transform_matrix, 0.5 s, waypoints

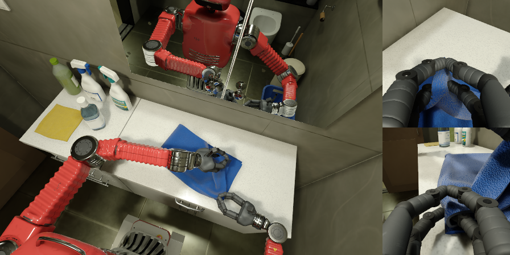R 447 -322 48, 23 95 -19, 97 -24 -3, 0, tips 18 -3 147, 18 6 147, -18 7 148, -18 -8 148. L 587 -281 134, 46 -69 -56, -83 -56 1, 0, tips 19 4 147, 18 -6 148, -18 -8 147, -18 8 148. Camera 257 -206 922, 48 11 -87, 32 -95 5
right matrix: 0.078 0.969 0.233 0.447 0.181 -0.244 0.953 -0.322 0.980 -0.032 -0.195 0.048; gripper: 0.000; thumb: 0.018 -0.003 0.147; index: 0.018 0.006 0.147; middle: -0.018 0.007 0.148; ring: -0.018 -0.008 0.148
left matrix: 0.315 -0.831 0.459 0.587 -0.462 -0.557 -0.691 -0.281 0.829 0.006 -0.559 0.134; gripper: 0.000; thumb: 0.019 0.004 0.147; index: 0.018 -0.006 0.148; middle: -0.018 -0.008 0.147; ring: -0.018 0.008 0.148

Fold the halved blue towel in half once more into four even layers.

right matrix: 0.082 0.969 0.232 0.450 0.196 -0.244 0.950 -0.303 0.977 -0.033 -0.210 0.076; thumb: 0.018 0.023 0.130; index: 0.018 -0.032 0.120; middle: -0.018 -0.033 0.119; ring: -0.018 0.033 0.120
left matrix: 0.315 -0.831 0.459 0.591 -0.462 -0.557 -0.691 -0.278 0.829 0.006 -0.559 0.144; thumb: 0.019 -0.022 0.131; index: 0.018 0.034 0.119; middle: -0.018 0.032 0.120; ring: -0.018 -0.031 0.121
